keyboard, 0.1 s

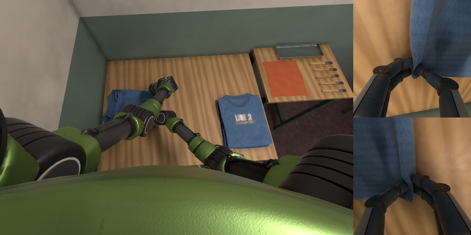R -154 952 305, -16 98 11, 98 17 -8, 2, tips 0 -14 146, 12 5 148, -12 5 147. L -137 954 514, -13 97 21, -99 -15 8, 2, tips 0 13 145, 12 -6 148, -12 -6 147. Base. Camera 980, 0 94 35, 100 0 0

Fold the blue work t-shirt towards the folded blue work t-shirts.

R> d3 r5 q1 l1 x2 L> r5 k1 q1 l1 x2
